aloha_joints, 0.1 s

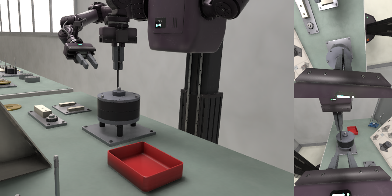R joints 79 83 -97 122 -33 37 49, 385 -137 192, 0 88 -47, 100 0 0, 28. L joints 137 11 -125 119 -47 29 -92, 376 27 205, -1 0 -100, -96 28 1, 5. Torso joints 779. Base. Camera 855 725 293, -64 -74 -22, -76 65 4
[2.387, 0.199, -2.187, 2.080, -0.826, 0.513, -1.607, 0.04, 1.386, 1.452, -1.686, 2.129, -0.582, 0.650, 0.851, 0.25, 0.779, 0.000, 0.000, 0.000]

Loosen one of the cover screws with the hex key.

[2.372, 0.202, -2.178, 2.077, -0.840, 0.506, -1.533, 0.00, 1.386, 1.452, -1.685, 2.128, -0.582, 0.651, 0.851, 0.25, 0.779, 0.000, 0.000, 0.000]
